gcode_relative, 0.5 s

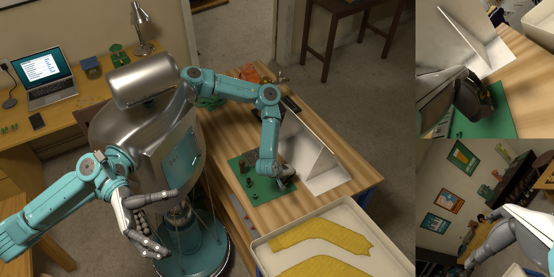R 408 -357 641, 93 37 0, 35 -89 -29, 96, tips 15 -12 123, 21 106 124, 4 106 125. L 457 238 29, 0 0 -100, -33 -94 0, 8, tips 18 -30 106, 18 -63 108, 6 -44 64. Base. Camera 695 -556 1223, -42 54 -73, 85 51 -11

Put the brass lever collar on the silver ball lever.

T2 G91 G1 X-11.4 Y25.1 Z82.1 A-21.0 B-5.3 C30.5 S0.0
T2 M100 (middle) 0.0 -0.9 -1.0
